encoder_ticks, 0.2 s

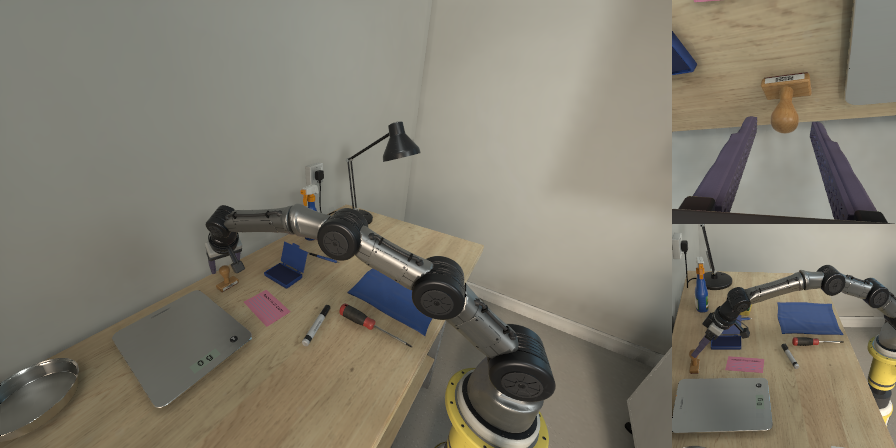R joints -15 52 9 41 -22 52 42, 714 123 88, 52 -16 -84, 29 96 0, 53. Camera 57 428 556, 55 -70 -45, -79 -62 0
1874,2639,2148,2516,1797,2634,2524,53

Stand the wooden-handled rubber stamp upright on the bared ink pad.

1877,2690,2131,2472,1796,2646,2528,46
